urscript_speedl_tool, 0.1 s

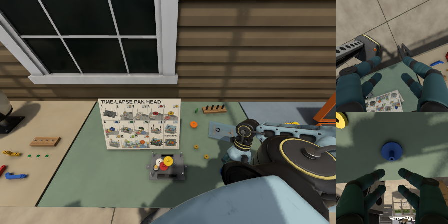R 298 589 168, -5 90 -42, 99 0 -11, 23, tips 18 -20 131, 19 20 131, -19 20 131, -19 -20 131. L -500 303 -155, 0 100 0, -91 0 42, 40, tips 19 28 131, 19 -28 131, -19 -28 131, -19 27 131. Base. Head -30 48. Camera 675, 0 74 67, 100 0 0

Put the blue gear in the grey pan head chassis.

speedl(in_tool([0.029, 0.004, 0.063, 0.00, 0.00, 0.00]), a=5) # right
rq_move(201) # right
set_thumb([0.000, 0.000, 0.000]) # right
set_index([0.000, 0.000, 0.000]) # right
set_middle([0.000, 0.000, 0.000]) # right
set_ring([0.000, 0.000, 0.000]) # right
speedl(in_tool([0.000, 0.000, 0.000, 0.00, 0.00, 0.00]), a=5) # left
rq_move(163) # left
set_thumb([0.000, 0.000, 0.000]) # left
set_index([0.000, 0.000, 0.000]) # left
set_middle([0.000, 0.000, 0.000]) # left
set_ring([0.000, 0.000, 0.000]) # left
set_base([0.000, 0.000, 0.00])
set_head([0.00, 0.00])
